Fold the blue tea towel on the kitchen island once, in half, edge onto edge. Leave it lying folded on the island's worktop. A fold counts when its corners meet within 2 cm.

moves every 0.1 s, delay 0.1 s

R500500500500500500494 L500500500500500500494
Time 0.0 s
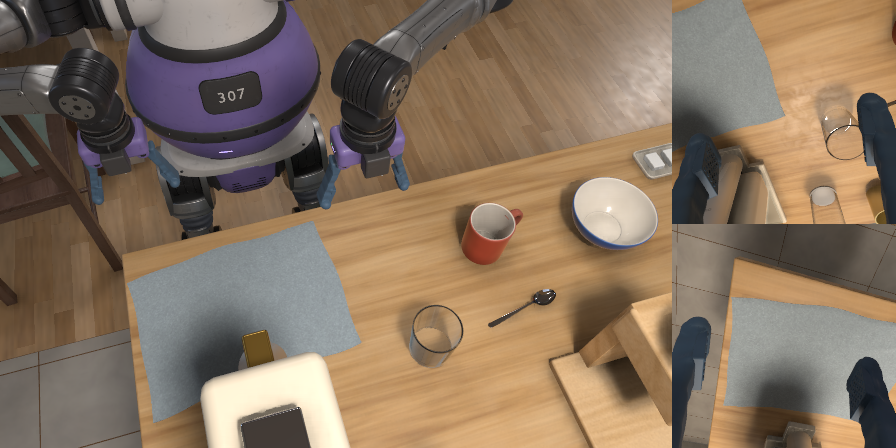C559 R426689378500600500596500528100e347645386 L513675367500600500596500528100e555633434

R498502498500504500500 L497503503500495500500
R496506495500510500482 L492508509500488500482
R493511492500517500500 L487514514500481500500
R491515489500523500489 L483520518500474500485
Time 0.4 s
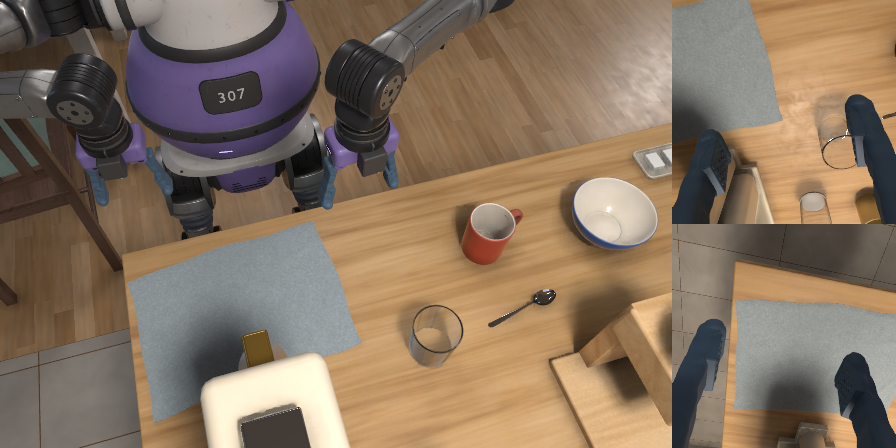C559 R425690377500600500598500518082e346645386 L510677370500600500592500540082e555634434

R490518488500526500500 L481525520500470500500
R490520489500528500489 L481527520500469500489
R491521490500527500500 L482528519501469501500e502501501
R492522490500527500489 L483530518501469501489
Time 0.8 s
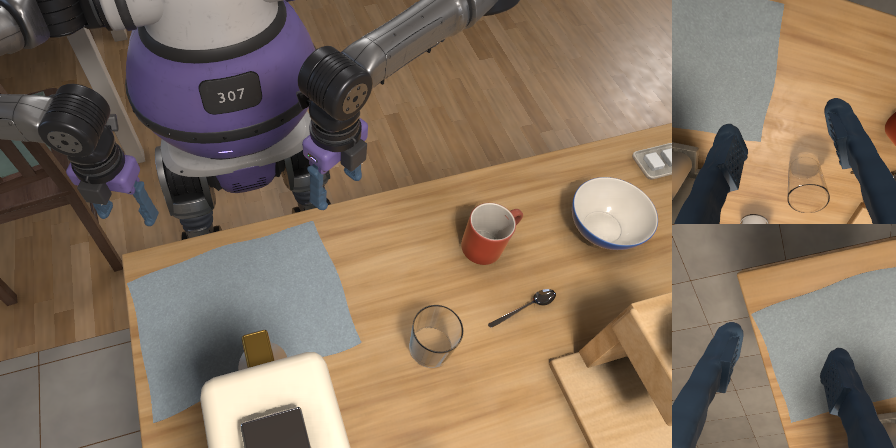C559 R420699372500600500597500477060e343649387 L502688378501600500565500576060e558635436

R492524490500527500500e493505503 L484532517500470500500
R492525490499527500488e493505503 L485534516500470500489
R492526491499527500500 L486536515500469501500
R493528492500526500489 L487538514500469501488
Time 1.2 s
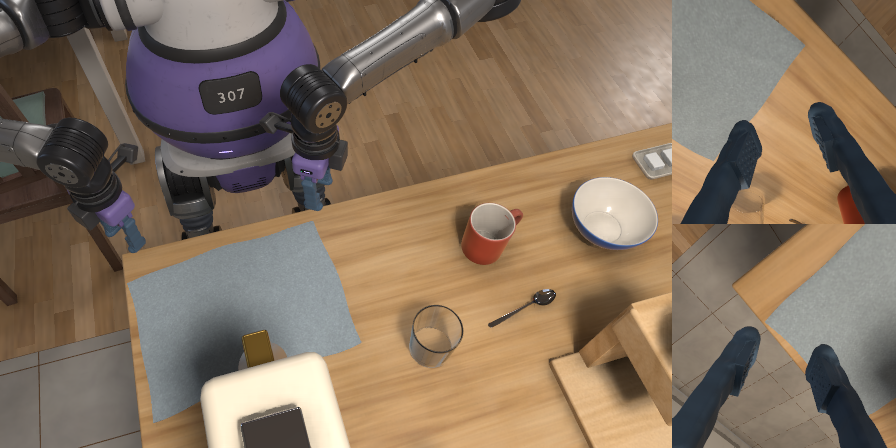C559 R417709368500600500580500439037e340652388 L495703386501600500524500597038e557636435

R494529492500526500500 L488540513500469500500
R494530493500527500495 L489541512500469500495
R495527495500524500500 L490537510500473501500e494509492
R497521496499518500500 L493529507500480501500
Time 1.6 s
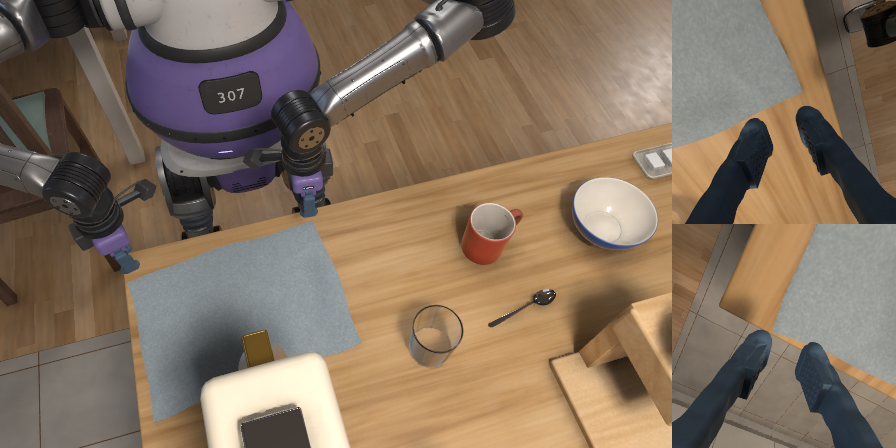C559 R414723364499600501549501413021e338658389 L490721391500600500478500597021e555641431

R498513498499511499500 L496518504500488500500
R499505499 L499507502500495500500
R500501500500500500500
hold
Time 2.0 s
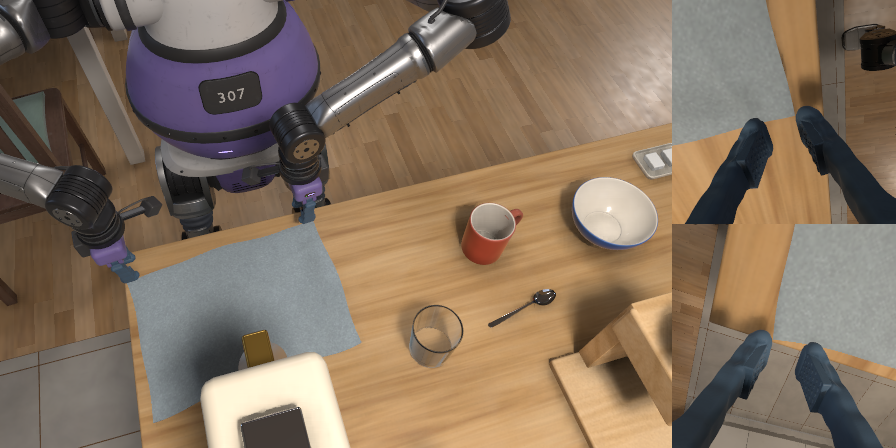C559 R413727363500600500537500407021e338660389 L488727393500600500463500593021e554643429

hold
R500511499 L500511499
R500529498 L500529499
R500535498 L500535499
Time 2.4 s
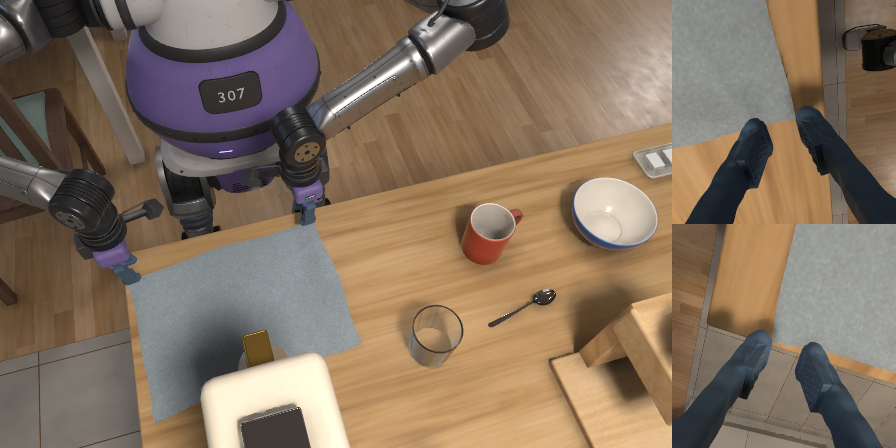C559 R413731363500600500537500407021e338661388 L488731393500600500463500593021e554644429

R500528499 L500528499
R500515500 L500515500
R500505501 L500505501
hold
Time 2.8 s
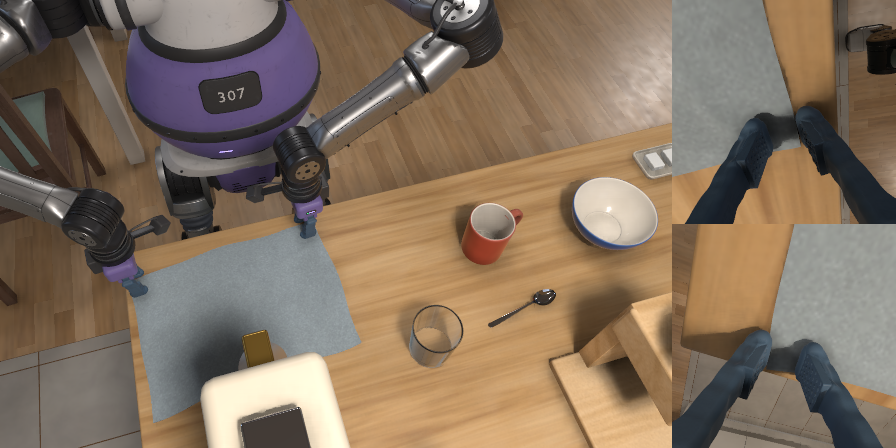C559 R413740363500600499537499407021e340666388 L488740393500600500463500593021e552651426

hold
R500502499501500500491 L501503499501500500492
R501502497501500500490 L502502497501500500487
R502502496501500500490e503498498 L502502496
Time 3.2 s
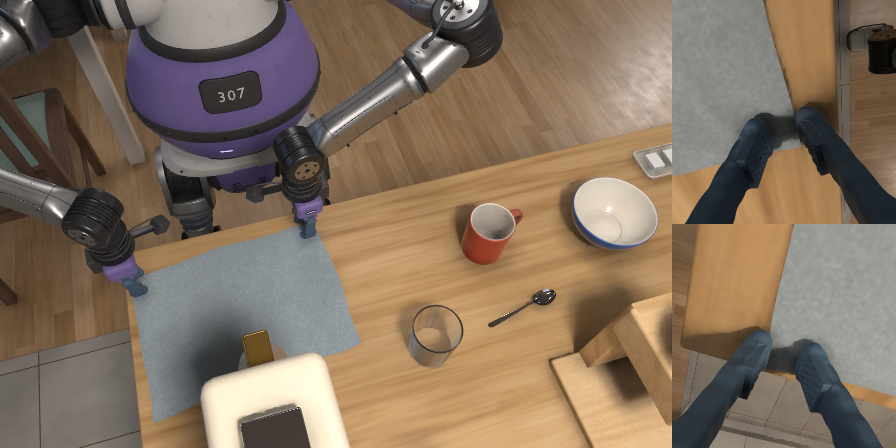C559 R414740363500600499537499407017e340666388 L488740392500600500463501593020e552651426

R502501496501500500495e503496498 L502502496500500501482
R501501497500500500495 L501501497
R500500498 L501500498500500500500
R500500499
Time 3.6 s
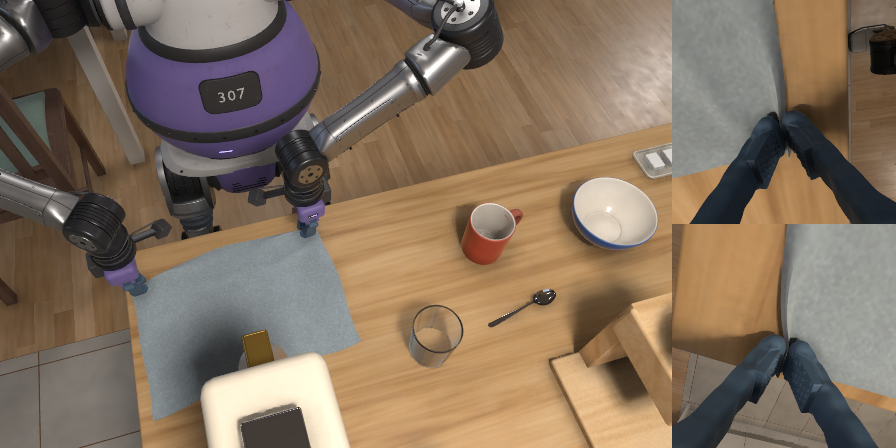C559 R414741361500600500537500407002e341665387 L489741391500600500463500593002e552651426

R501498498 L501499498
R504489491 L504490491
R507479482499500500500 L507479482
R510471474498500499500 L510471474499500500500
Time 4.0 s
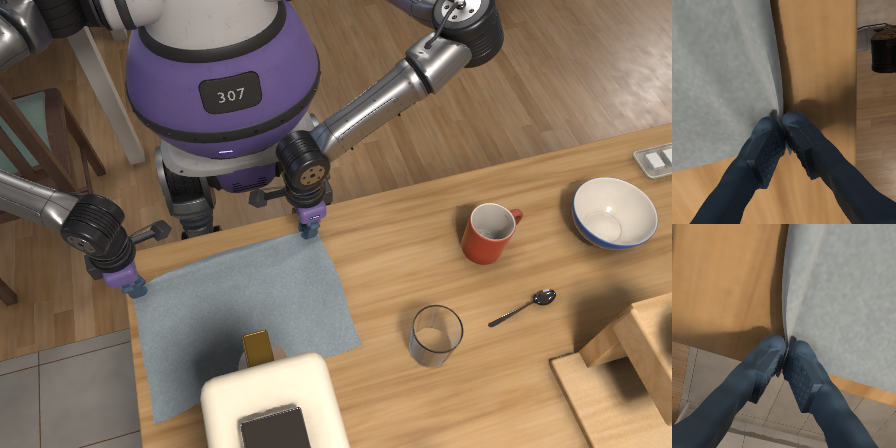C559 R415738358500600500537500407002e342664386 L490738388500600500463500593002e553651427

R512466469497500499500 L512466468497500500500
R514465467497500499500 L513465466497500500500e497485502
R514466466497500499500 L514466465497500499500
R513470466496501499500 L514470466
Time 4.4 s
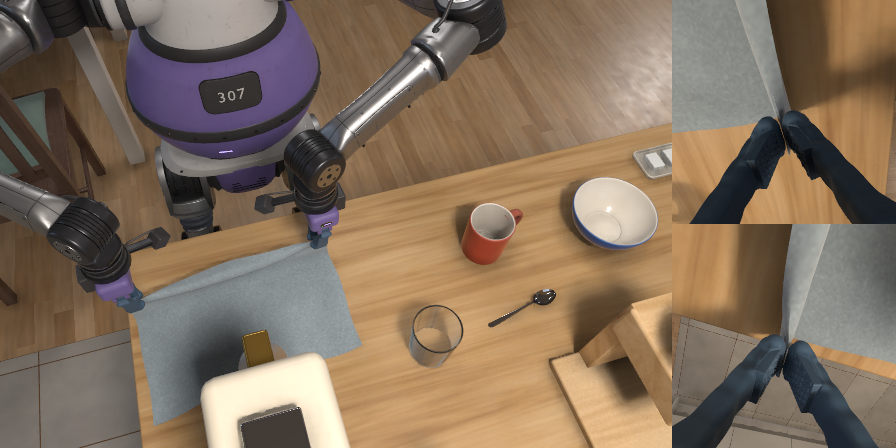C559 R421723344502600496537495407002e348659383 L496723374500600496463503593002e553645428

R513476467496501499500 L513476466498501500500
R514489466496500499500 L512489466497501500500
R514502467496500499500 L513502467497500500500
R511513470497500499500 L512513470497500500500
